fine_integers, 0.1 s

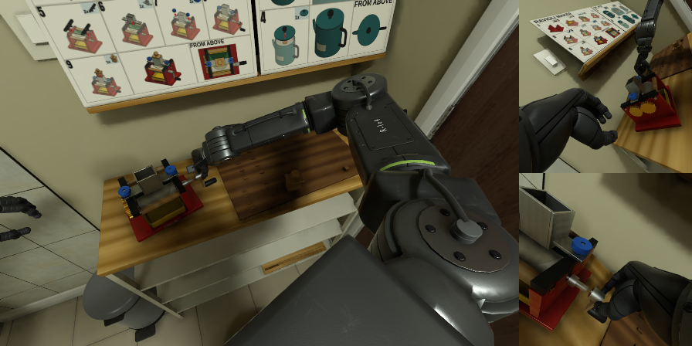R 566 -179 88, 4 16 -99, 100 -4 3, 6, tips 13 26 104, 13 52 105, 6 38 53, -8 36 47, -18 35 43. L 568 183 199, 23 -39 -89, -45 77 -45, 20, tips 12 -23 104, 18 -56 105, 3 -55 105, -10 -56 102, -23 -58 92. Base. Head -38 50. Camera 115 -48 608, 51 -40 -76, -62 -79 0
56636,-17914,8817,-21961,-21131,-2054,642,1294,2563,10411,1306,5171,10527,564,3759,5307,-835,3646,4690,-1832,3510,4295,56829,18344,19928,-7743,28334,-6798,1982,1220,-2296,10413,1767,-5552,10541,337,-5525,10483,-1048,-5639,10221,-2302,-5778,9186,0,0,0,-6636,8675

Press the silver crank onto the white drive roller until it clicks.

56639,-17609,8839,-22149,-21528,-1599,0,1420,3721,10083,1495,3958,10131,562,3760,5298,-841,3661,4657,-1809,3511,4303,56828,18365,19924,-7744,28336,-6796,2008,1227,-2266,10419,1765,-5570,10545,339,-5542,10490,-1050,-5715,10228,-2304,-5853,9162,-5,5,0,-6619,8672
